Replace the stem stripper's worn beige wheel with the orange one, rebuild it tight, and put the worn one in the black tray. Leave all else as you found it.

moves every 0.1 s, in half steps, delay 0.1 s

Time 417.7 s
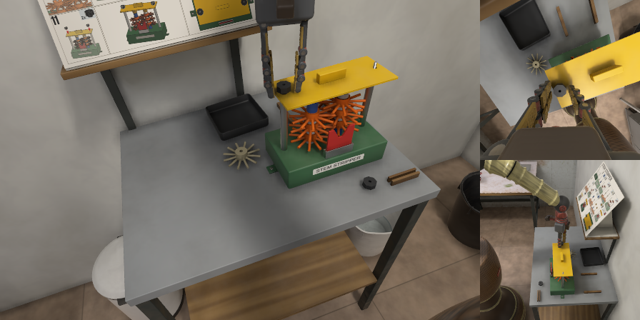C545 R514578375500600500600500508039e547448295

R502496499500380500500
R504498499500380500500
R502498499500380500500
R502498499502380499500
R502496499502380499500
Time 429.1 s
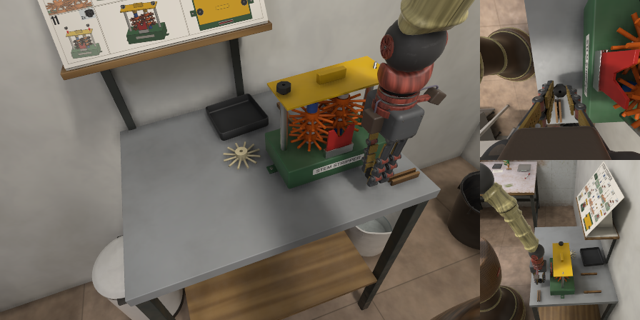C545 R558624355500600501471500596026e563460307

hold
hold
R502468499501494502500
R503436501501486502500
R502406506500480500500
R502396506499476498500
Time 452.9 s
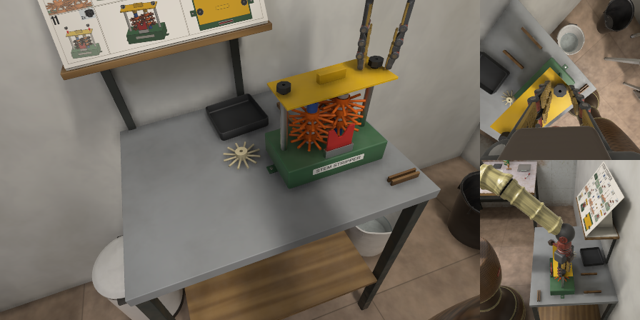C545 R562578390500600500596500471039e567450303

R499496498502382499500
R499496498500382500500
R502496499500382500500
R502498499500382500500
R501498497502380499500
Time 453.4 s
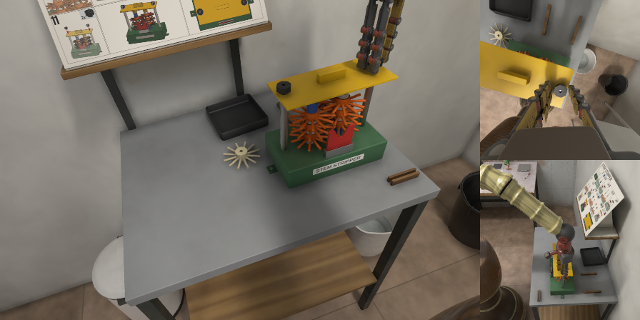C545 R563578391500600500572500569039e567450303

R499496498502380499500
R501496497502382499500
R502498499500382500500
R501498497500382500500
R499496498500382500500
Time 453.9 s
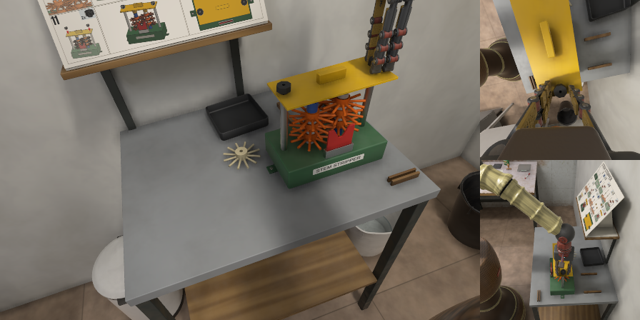C545 R562578392500600501475499597039e567450303

R499496498502382499500
R501496497502390499479
R501496497500428500500
hold
R499498498500496500500
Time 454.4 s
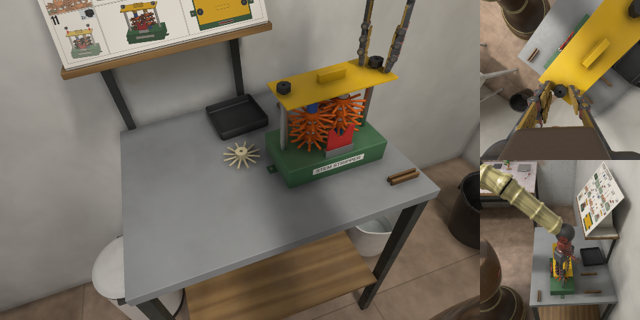C545 R561578391499600500411499546037e567450303

hold
hold
hold
hold
hold
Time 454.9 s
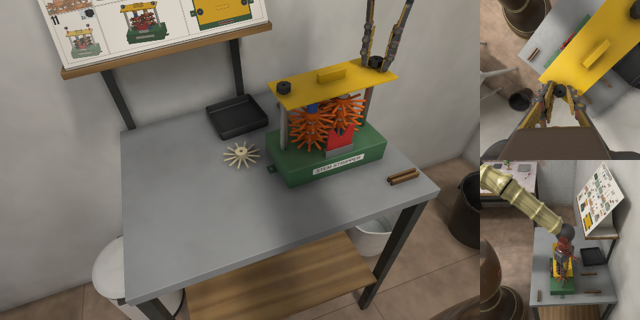C545 R561578391499600501411499546027e567450303

hold
R501496497500508500500
R499496498500546500500
R499498498500590500500
R499498498500614500500
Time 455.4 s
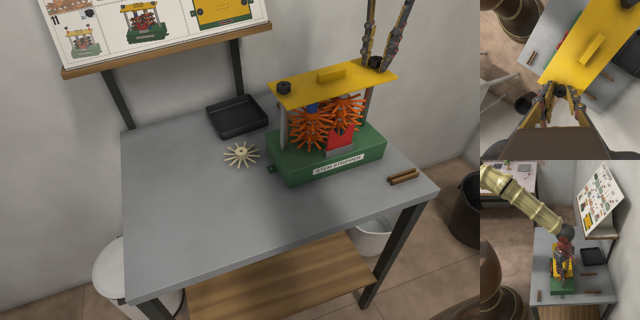C545 R561578392500600501423499563027e567450303

R499498498500618500500
R499498498500618500500
R499498498500618500500
R499498498500618500500
R501498497501618502500
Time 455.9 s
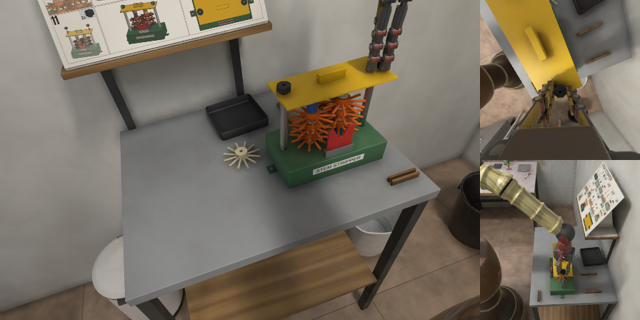C545 R562578392500600501517499599027e567450303

R501498497501618502500
R501498497500620500500
R500498496500620500500
R499498496501618502500
R499498498501618502500
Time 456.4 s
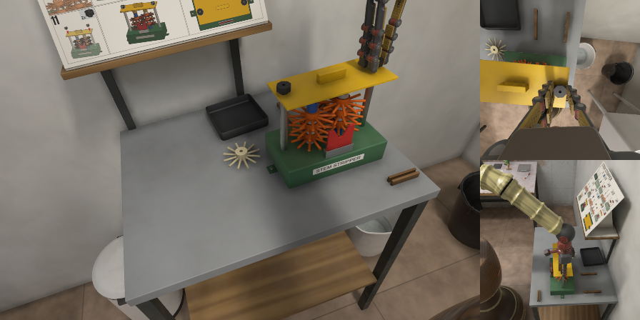C545 R563578391501600500594499534027e567450303

R499498498500618500500
R499498498500620500500
R499498498501620502500
R499498498501618502500
R499498496500618500500
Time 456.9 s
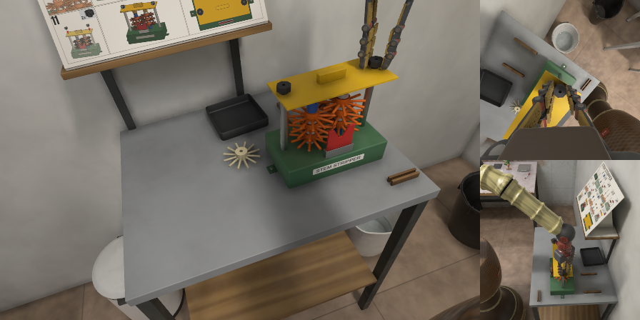C545 R562578390500600499576499435026e567450303

R499498496500618500500
R499498496501618502500
R499498498500620500500
R499498498500620500500
R499498498500618500500
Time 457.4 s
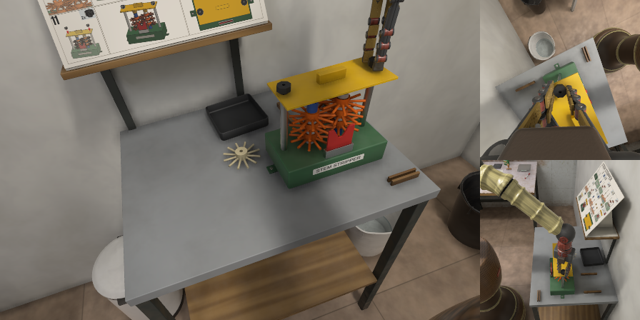C545 R561578390500600499480499402026e567450303

R499498498500618500500
R499498498500618500500
R499498498500612500515
R499498498500572500512
R499498498500528500500
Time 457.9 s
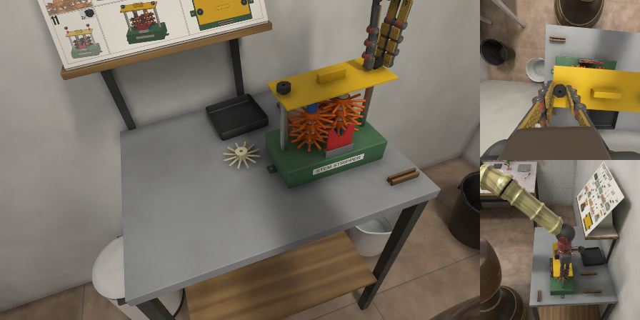C545 R561578391499600500407499464026e567450303

hold
R501496497502500499500
R501496497
R501496497500500500500
hold
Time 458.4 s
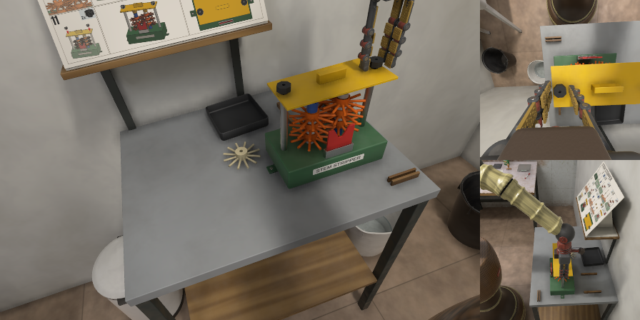C545 R561578391499600501405500469039e567450303

hold
hold
hold
R500496496500452500500
R499496496500404500500
R499496498500382500500
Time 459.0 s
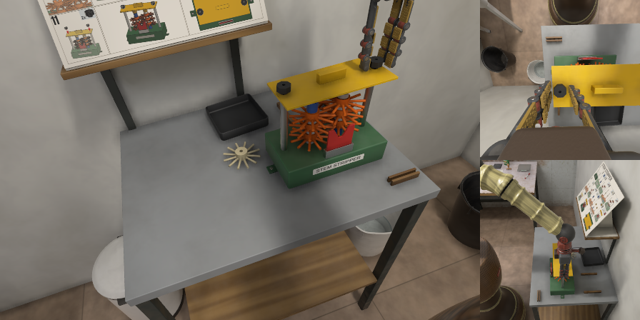C545 R561578391499600500409499459039e567450303

R499496498500380500500
R501498497500380500500
R501498497500380500500
R501496497500380500500
R501496497500380500500
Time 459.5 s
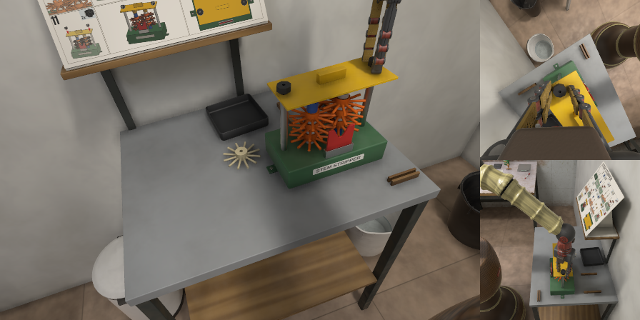C545 R561578390500600499492499400039e566450303

R501498497500380500500
R501498497500380500500
R501496497500380500500
R501496497500380500500
R501496497500380500500
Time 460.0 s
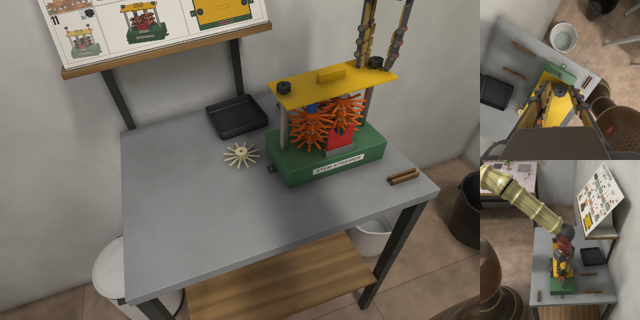C545 R562578390501600500584499445039e566450303

R501496497500380500500
R502496499500380500500
R500498500500380500500
R500498500500380500500
R501496497500380500500
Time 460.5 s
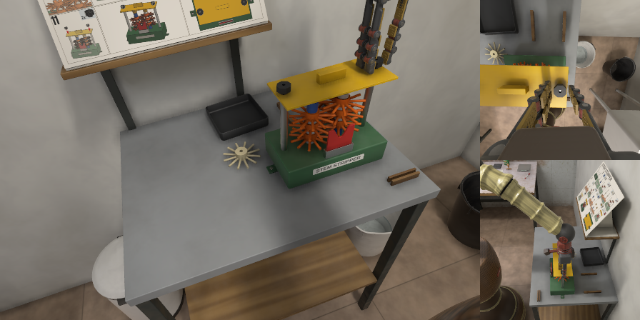C545 R563578391501600500588499547039e567450303

R501496497500380500500
R500496496502380499500
R499496498502380499500
R499496498500388500479
R501496497500428500500
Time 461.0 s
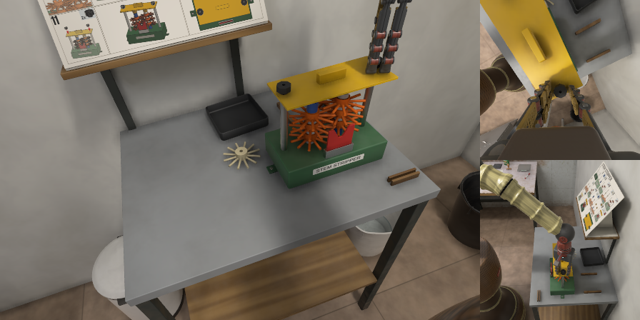C545 R562578392500600501501499600039e567450303

R501498497500472500500
hold
hold
hold
hold
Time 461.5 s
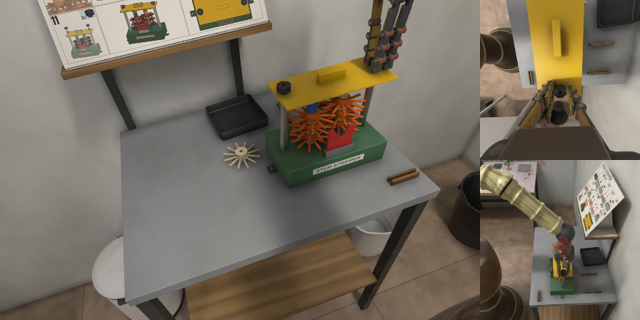C545 R562578392500600501469499595027e567450303

hold
hold
hold
R501496497500508500500
R501496497500548500500
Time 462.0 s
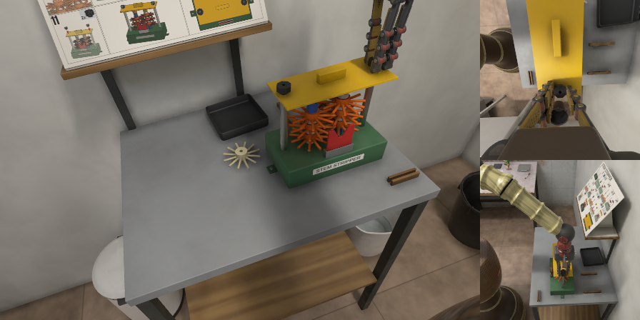C545 R562578392500600501469499595026e567450303

R501496497500592500500
R501496497500616500500
R501496497501620502500
R503496497501622502500
R503496497501622502500
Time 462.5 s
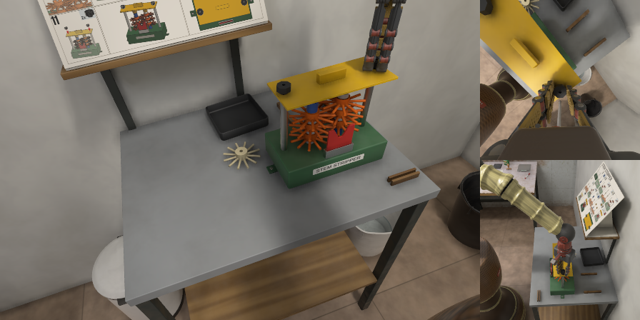C545 R562578392501600501543499590026e567450303

R503498497500622500500
R500498496500622500500
R500498496501622502500
R500498496501622502500
R500498496500622500500
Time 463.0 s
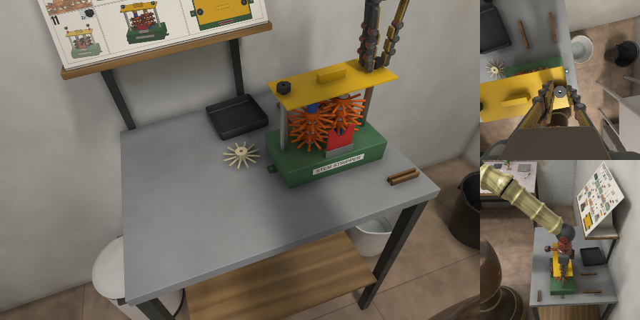C545 R563578391501600500600499504026e567450303

R500498496501622502500
R500498496501622502500
R500498496501618502500
R500498496501602502500
R499498496501586502500
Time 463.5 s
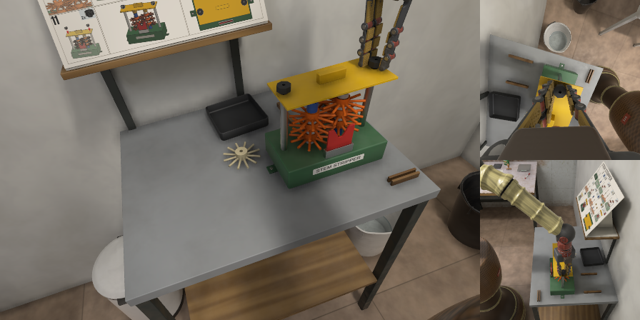C545 R562578390500600499551499414026e567450303

R499498496500576500500
R499498496500574500500
R499498496500576500500
R499498496501576502500
R499498496500576500500
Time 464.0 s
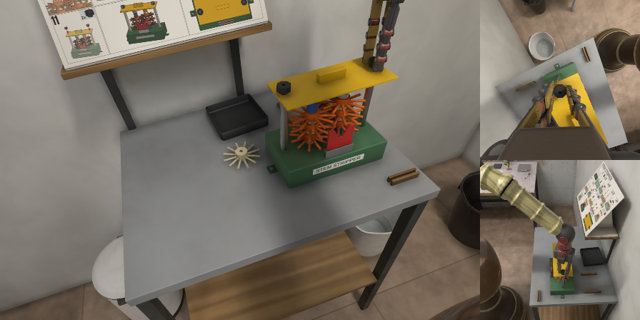C545 R562578390500600499485499401026e567450303

R499498496500572500500
R499498496500550500500
hold
R499498496
hold
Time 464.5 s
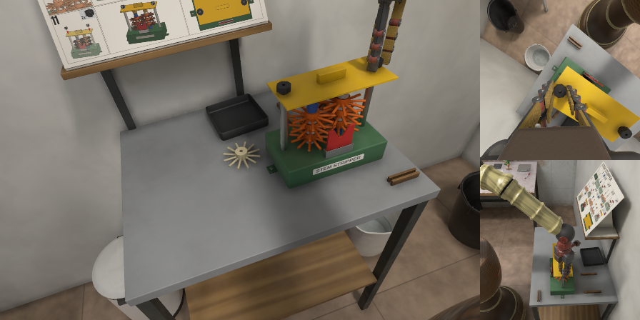C545 R561578390500600500443500418027e567450303

R499498496500504500518
hold
R499498496500500500500
hold
hold
